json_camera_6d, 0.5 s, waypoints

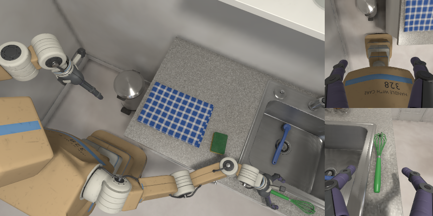R 497 365 922, 75 48 46, -40 88 -27, 96, tips 0 -57 146, 0 56 146. L -285 -71 762, -1 29 96, 90 42 -11, 126, tips 0 75 146, 0 -74 147. Camera 1956, 1 -29 -96
{"right": {"position": [0.497, 0.365, 0.922], "rotation": [0.532, -0.020, -0.847, -0.398, 0.876, -0.271], "gripper": 0.096, "thumb": [0.000, -0.057, 0.146], "index": [0.000, 0.056, 0.146]}, "left": {"position": [-0.285, -0.071, 0.762], "rotation": [0.432, -0.860, 0.270, 0.902, 0.417, -0.113], "gripper": 0.126, "thumb": [0.000, 0.075, 0.146], "index": [0.000, -0.074, 0.147]}}

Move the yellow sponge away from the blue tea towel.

{"right": {"position": [0.533, 0.343, 0.869], "rotation": [0.325, -0.279, -0.904, -0.191, 0.917, -0.351], "gripper": 0.097, "thumb": [0.000, -0.058, 0.146], "index": [0.000, 0.056, 0.146]}, "left": {"position": [-0.285, -0.071, 0.762], "rotation": [0.432, -0.861, 0.269, 0.902, 0.417, -0.114], "gripper": 0.126, "thumb": [0.000, 0.075, 0.146], "index": [0.000, -0.074, 0.147]}}
